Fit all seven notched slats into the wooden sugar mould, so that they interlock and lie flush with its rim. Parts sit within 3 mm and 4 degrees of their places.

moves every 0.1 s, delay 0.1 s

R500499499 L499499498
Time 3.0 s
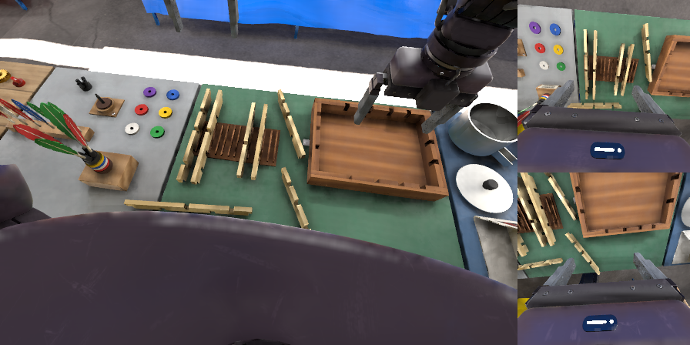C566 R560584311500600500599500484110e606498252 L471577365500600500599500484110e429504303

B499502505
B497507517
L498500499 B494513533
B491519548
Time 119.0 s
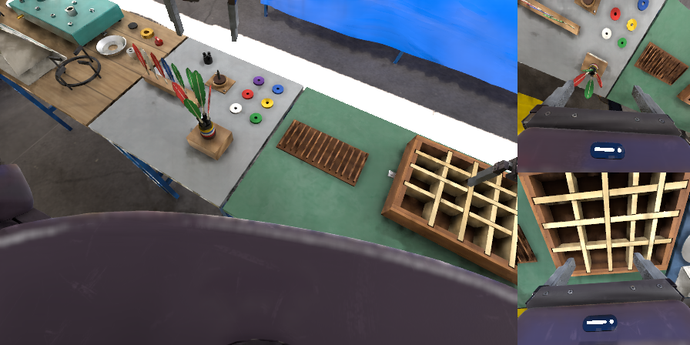C566 R643629294500600500586500449110e631548223 L471579366500600500599500484110e428505304

hold
hold
hold
hold
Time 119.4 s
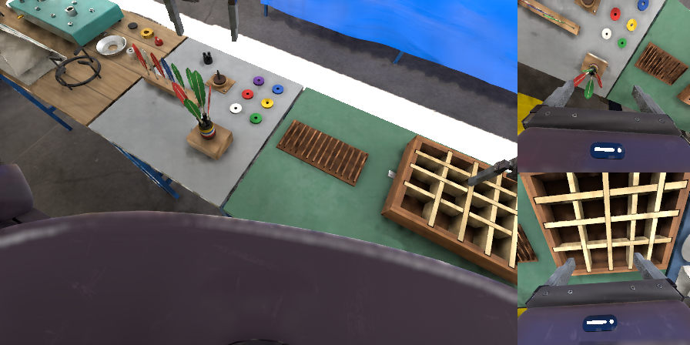C566 R643628294500600500586500449110e631548222 L471579366500600500599500484110e428505304

hold
hold
hold
hold
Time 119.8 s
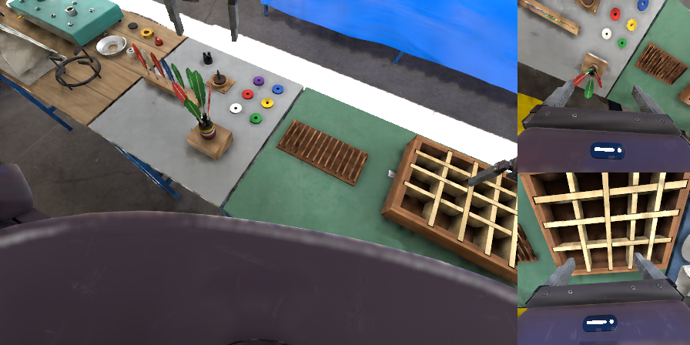C566 R643628294500600500586500449110e631548222 L471579366500600500599500484110e428505304

hold
hold
hold
hold
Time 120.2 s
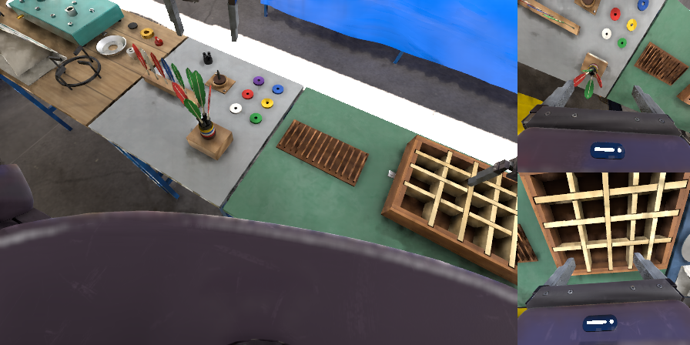C566 R643628294500600500586500449110e631548222 L471579366500600500599500484110e428505304

done
